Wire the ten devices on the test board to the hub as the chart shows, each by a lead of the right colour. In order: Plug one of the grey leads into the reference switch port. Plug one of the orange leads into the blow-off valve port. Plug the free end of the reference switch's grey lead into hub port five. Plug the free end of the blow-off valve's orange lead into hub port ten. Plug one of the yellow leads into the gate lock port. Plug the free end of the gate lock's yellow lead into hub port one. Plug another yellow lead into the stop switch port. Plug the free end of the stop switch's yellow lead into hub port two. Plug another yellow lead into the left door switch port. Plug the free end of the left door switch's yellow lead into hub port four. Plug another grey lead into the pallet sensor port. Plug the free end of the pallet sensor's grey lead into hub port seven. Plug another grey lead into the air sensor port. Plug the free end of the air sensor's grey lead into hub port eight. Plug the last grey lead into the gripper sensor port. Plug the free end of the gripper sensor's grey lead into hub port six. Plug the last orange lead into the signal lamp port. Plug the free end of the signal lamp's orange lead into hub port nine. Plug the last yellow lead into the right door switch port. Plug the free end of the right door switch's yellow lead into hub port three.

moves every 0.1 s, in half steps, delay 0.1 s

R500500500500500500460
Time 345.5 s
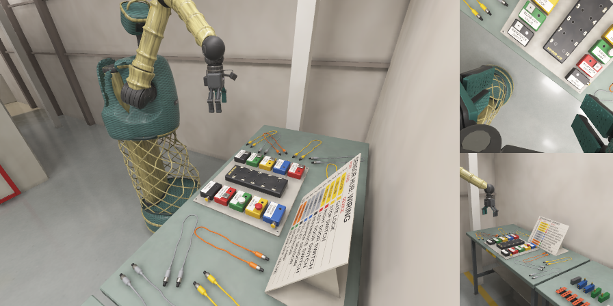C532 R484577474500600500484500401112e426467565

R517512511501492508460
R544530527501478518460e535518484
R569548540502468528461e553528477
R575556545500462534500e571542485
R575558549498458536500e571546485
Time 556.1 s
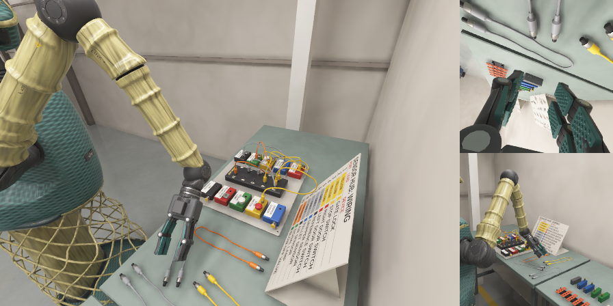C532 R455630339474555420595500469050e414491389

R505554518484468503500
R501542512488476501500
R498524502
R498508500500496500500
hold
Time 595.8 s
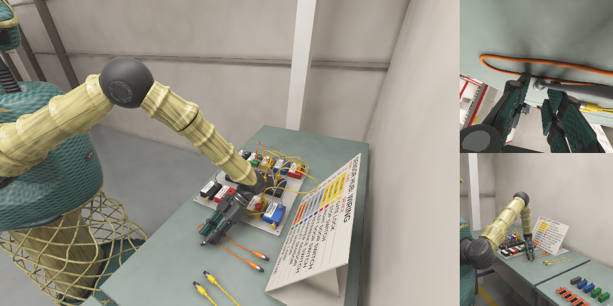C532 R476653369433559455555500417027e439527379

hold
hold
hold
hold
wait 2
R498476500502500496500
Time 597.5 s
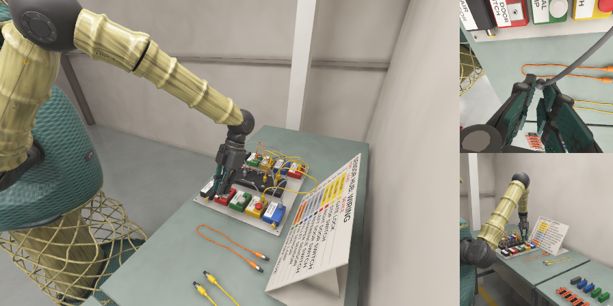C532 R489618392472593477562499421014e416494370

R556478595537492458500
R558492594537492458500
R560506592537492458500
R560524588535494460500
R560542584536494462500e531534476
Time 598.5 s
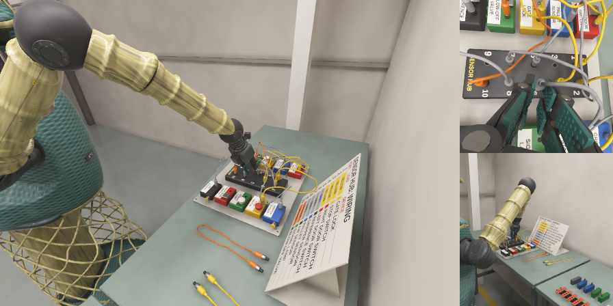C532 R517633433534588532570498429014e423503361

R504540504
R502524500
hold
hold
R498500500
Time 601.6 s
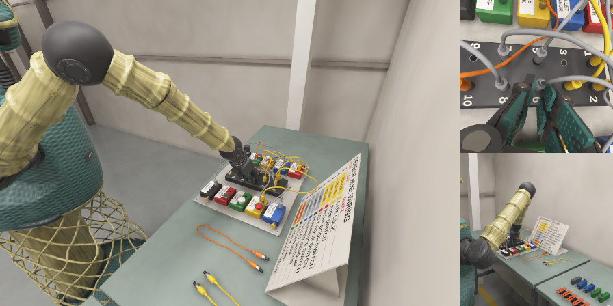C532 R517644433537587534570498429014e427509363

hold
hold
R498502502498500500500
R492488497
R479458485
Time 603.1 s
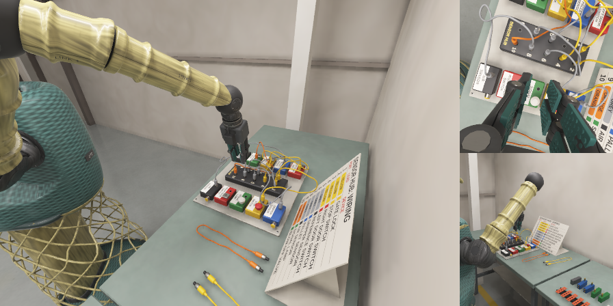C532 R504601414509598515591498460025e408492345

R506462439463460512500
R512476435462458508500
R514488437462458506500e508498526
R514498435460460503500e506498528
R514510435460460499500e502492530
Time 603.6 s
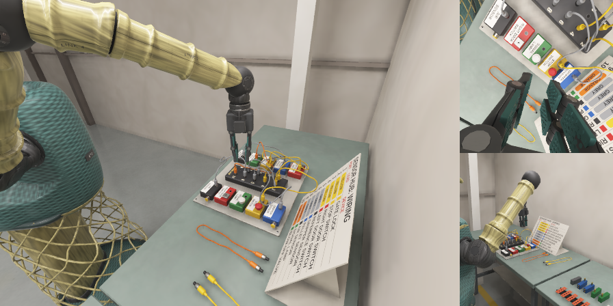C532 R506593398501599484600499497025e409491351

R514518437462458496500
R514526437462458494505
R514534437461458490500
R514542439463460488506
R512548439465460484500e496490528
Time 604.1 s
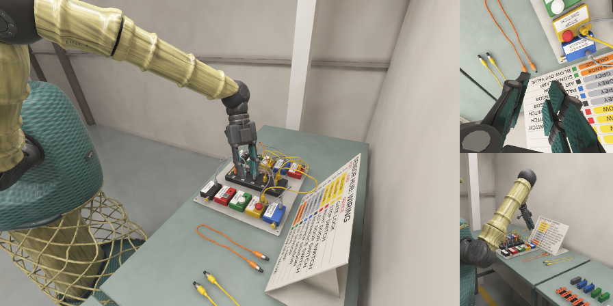C532 R509599382515589457595499531030e409488357

R510554439467458482505
R510562437469458480500
R508566443471460478505e509502550
R507568451473462478500e517508575
R503570454477466479505e526516595
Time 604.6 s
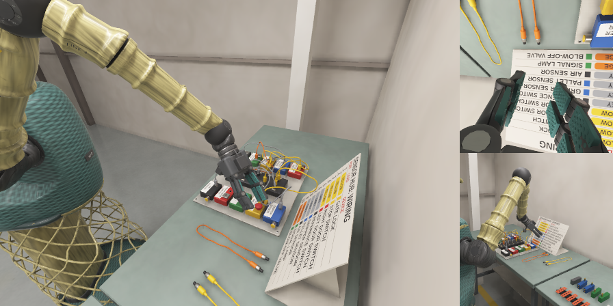C532 R513616364550566444575499566045e410488371

R501570460481468481500e536532560
R500572468483470481500e546550497
R500576472487474483500e552560463
R501574478491482487500
R501558492495488490500
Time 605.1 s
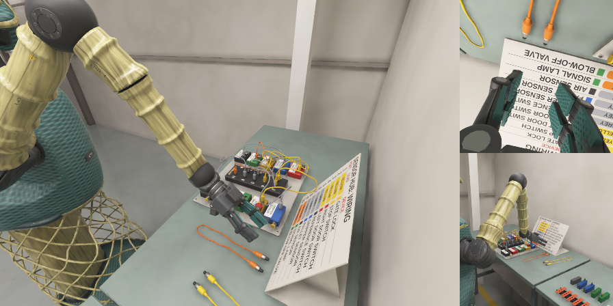C532 R513635355573548451556501583050e422500373

R498530500
hold
hold
hold
R502526500500500500477
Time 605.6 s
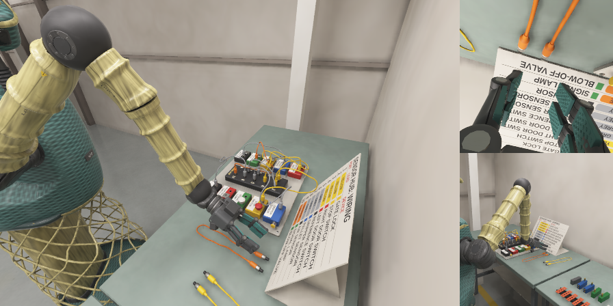C532 R513640354576545453552500585050e424503371

R500552500
R500558500
R500544500
R498530500
R498520500
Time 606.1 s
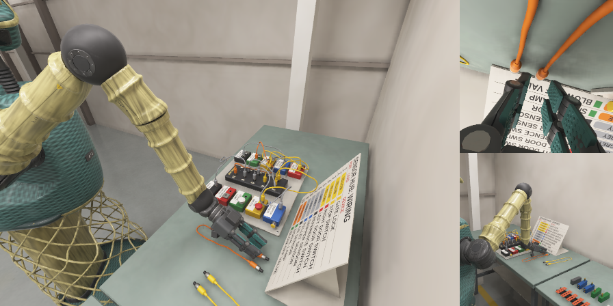C532 R514651354576545453552500585027e430512371

hold
hold
R500504500500500500490
R500504500500500500490
R500504502500500500490
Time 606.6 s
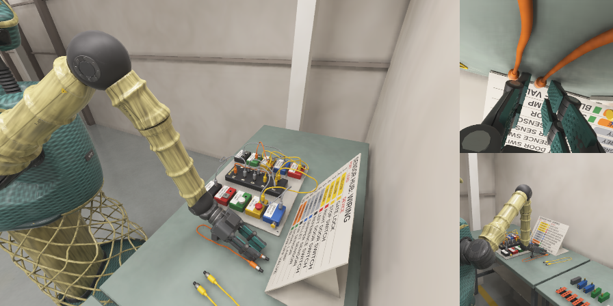C532 R513653354576544453553500585026e431514371

R502504502500500500482
hold
hold
hold
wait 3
R502480502502506504500e486478499
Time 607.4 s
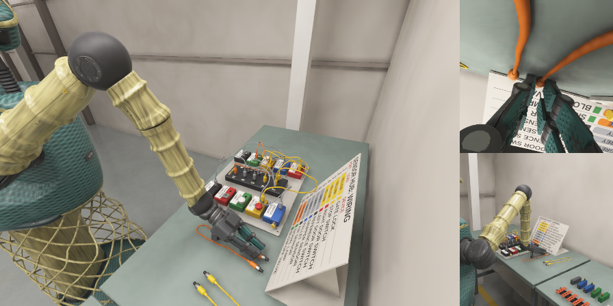C532 R513653354576544453553500585014e432514372

R504454506505514508500e473456512
R507430514509528513500e463442510
R506420524513540517500e462448474
R506422532517546519500e467460452
R506426532521548517500e474472464
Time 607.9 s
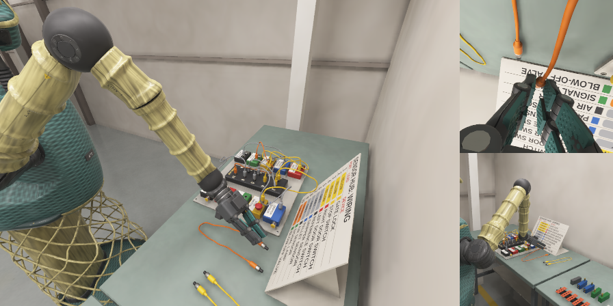C532 R515637358555557439574500567014e423502368

R504430536523548517500e481476489
R503430542523550515500e486482501
R501434544523550513500
R498442538525550510500
R496446534527548508500
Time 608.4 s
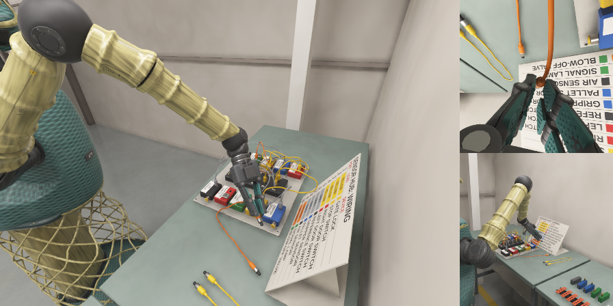C532 R515619368519575437596499528014e420499365

R494448536528548506500
R492450539528550504500e502508472
R492452539528550502500e502508472
R490458537526550498500e498504474
R488462535526550496500e492498474
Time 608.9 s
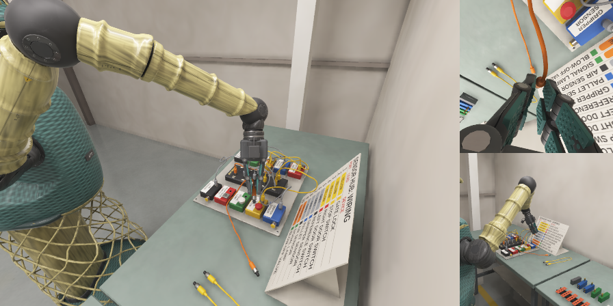C532 R513608377495589454599499488014e420500360

R484464539528550494500e488492475
R483466541526550492500e482488473
R479470541525550488500
R477476544525550486500
R477482548523550484500
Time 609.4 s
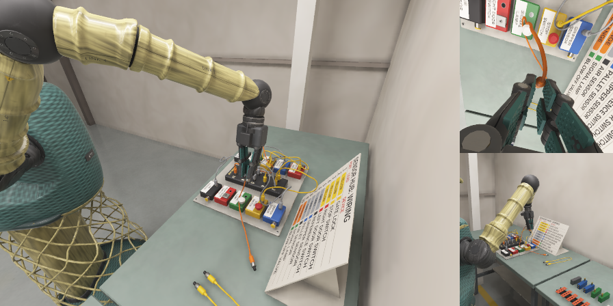C532 R508599389489598483581499442014e414495352

R477490552521550483500
R475502554519548481500
R475512552519548479500
R479524549517550477500e471468512
R483538545512550475500e476470530
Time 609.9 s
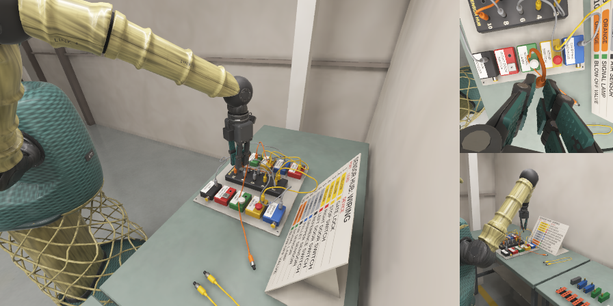C532 R503601402505600501547499412014e405487353

R489552541510548475500e482470557
R492560535508548473500e483470585
R496564528506550474500
R499570520502550472500e493484635
R503570514500546474500e499498646
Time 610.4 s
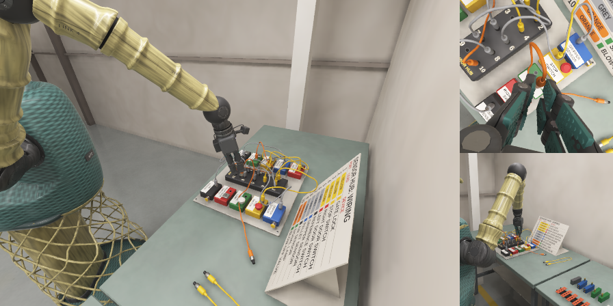C532 R501615411527596501508499400014e403481370

R505568512498542476500e502512656
R507564508497536478500e504526650
R506560506495526484500
R506552502497516490500
R504544500
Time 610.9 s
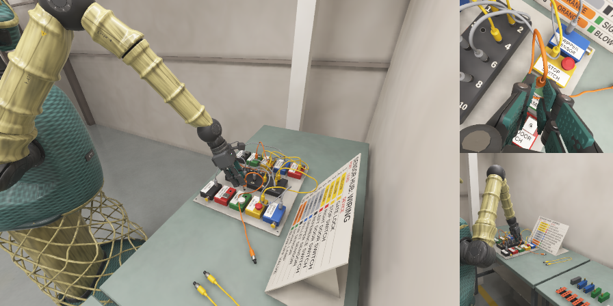C532 R503632413542590489476499403014e404485407

R502528498500502498500
R502512498
R500502500
hold
hold
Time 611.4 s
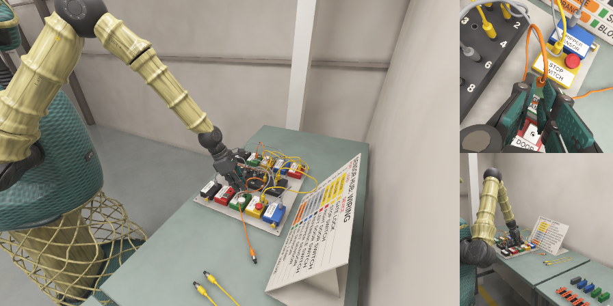C532 R504637413544589488474499403014e406490415

hold
R500502500
R498506502500500498500
R498508502
R500508502500500498500
R500510500
R500510498
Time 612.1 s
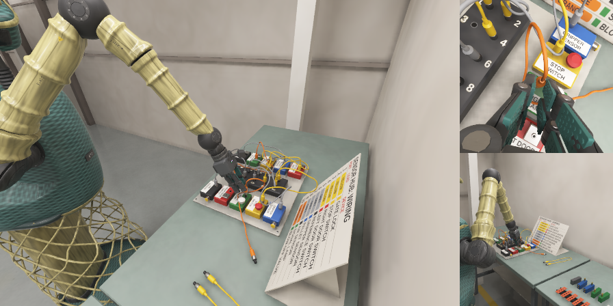C532 R504639413545589488474500403014e407491418

R500510500
R498512500
R500514500
R500516500
R500518500
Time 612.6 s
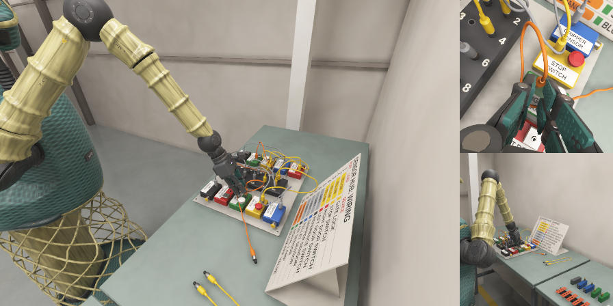C532 R504641413545588488474500403014e407493420

R498520500
R498524500
R500526500
R500524500
R500528500
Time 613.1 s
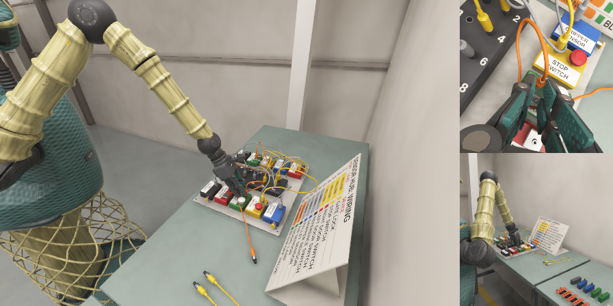C532 R504643413547588488474500403014e408495423

R502502500500500502500
R502500500500500504500
hold
hold
hold
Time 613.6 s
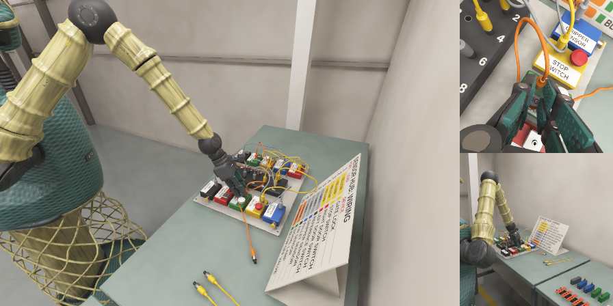C532 R504643413546588488474500403014e408494422

hold
R498508502500500502500
R498514500
hold
hold
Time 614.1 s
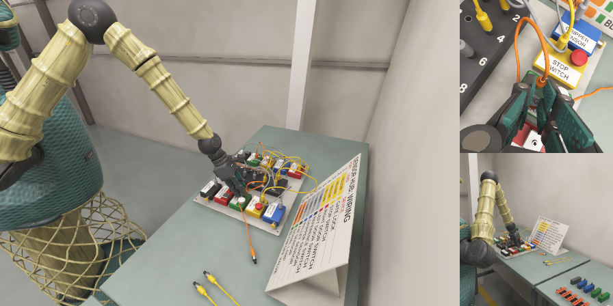C532 R504643413546588488474500403014e408495423

R498510500
R498506500
hold
hold
R500500500500500500500
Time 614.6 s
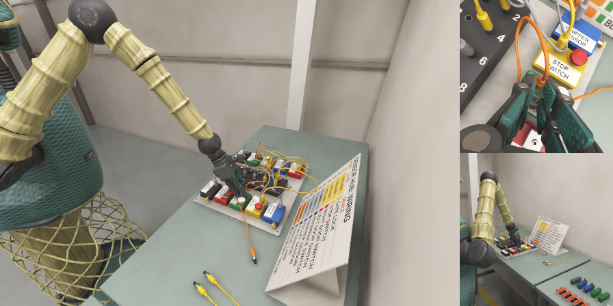C532 R504643413546588487474500403014e408494422

hold
hold
hold
R500500500500500500511
hold
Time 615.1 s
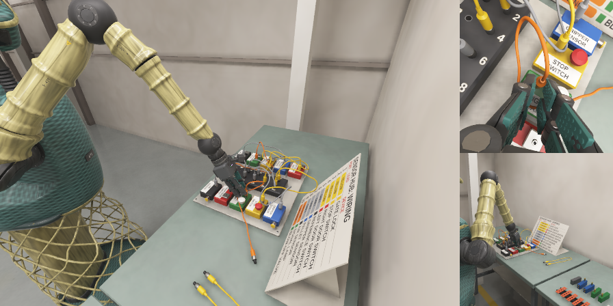C532 R504643413546588488474500403014e408494422

hold
hold
R494488502500500502500
R478460507
R462430508
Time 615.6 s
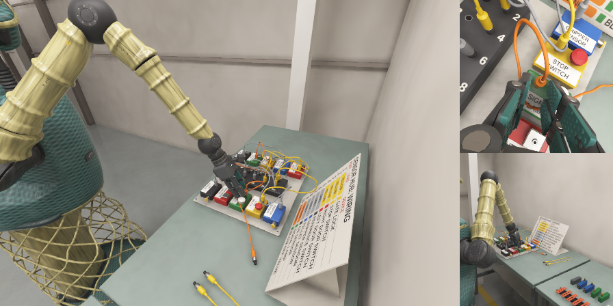C532 R503641413545588488474500403025e405491420

R453410511
R453406513502496504500
R460406509503484514500e449430389
R466410500503472522500e464440352
R474414494504464528500e480458339
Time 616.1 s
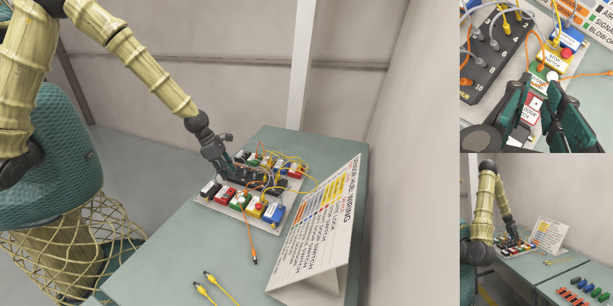C532 R491618416541591492482499402025e390473401

R479418487502460532500e490478344
R490424473500458534500e506498345
R499434456498456536500e519518353
R512454437494454536500
R523472428492454535500
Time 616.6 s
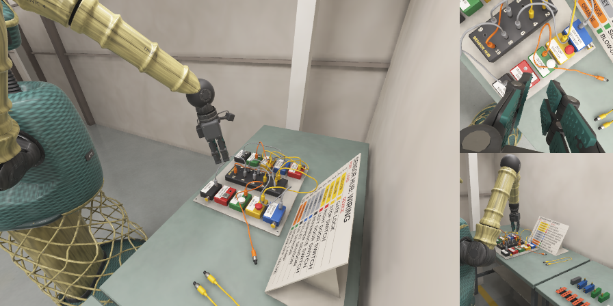C532 R487599410517599501515499401025e389471370

R532490430490456533500
R534502434486456531500
R534512436482456531500
R534518440480456529500
R534526442478456527500
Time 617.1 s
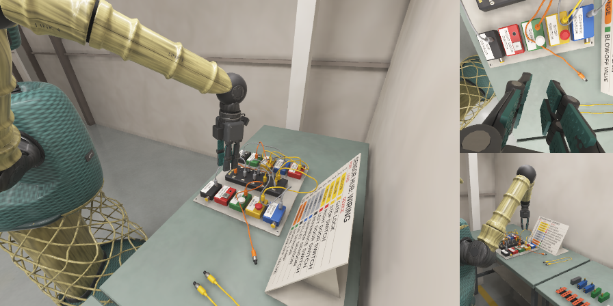C532 R495596392488599492554500416025e403484354

R533530446475456524505
R531536448473456522500
R529538450471456520509e549542541
R527544450469456518500e543540543
R525548452467456516505e537534548
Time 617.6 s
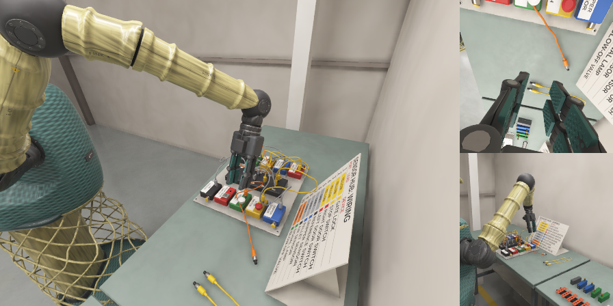C532 R503604377475590463583500444035e417496362

R523554452467454512500
R521556455467454510505
R517564455466456508500
R515572457464456504505
R511580459466454502500e522532559
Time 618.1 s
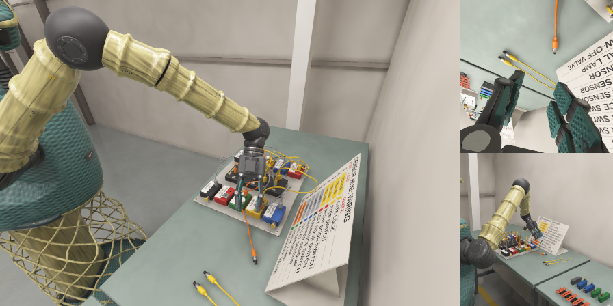C532 R509620363489569429599500485048e426506378

R506584466468458500500e524538555
R502578476478470497500
R501566488488482499500
R500538496494492498500
hold
